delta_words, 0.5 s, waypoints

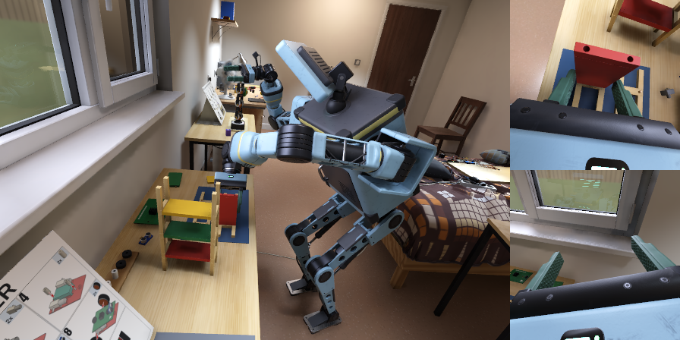R -116 140 1310, -97 7 -24, -25 -28 93, 110. L -42 510 727, 1 71 -71, -100 0 -1, 59. Base. Camera 581, 4 44 90, 100 -10 0

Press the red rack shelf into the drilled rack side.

R right 0 L right 1 down 5 away 1 open 17 B500500500
